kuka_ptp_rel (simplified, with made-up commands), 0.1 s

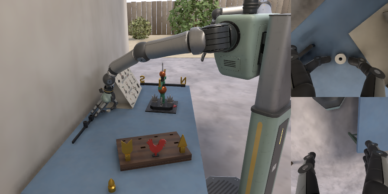R joints 134 62 -130 115 -82 17 97, 459 -372 273, 0 0 -100, 76 65 0, 126, tips 0 -75 145, 23 74 147, 0 74 147, -23 74 147. L joints 80 23 -129 33 -44 24 -154, 725 390 5, 21 0 -98, -1 -100 0, 40, tips 0 30 129, 23 -103 129, 0 -27 130, -23 -103 129. Torso joints 725. Base. Camera -440 1050 609, 71 -60 -36, -65 -76 -2

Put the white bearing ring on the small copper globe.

L: PTP_REL {A1 -0.17, A2 -0.25, A3 -0.16, A4 -0.51, A5 0.09, A6 0.30, A7 0.01}
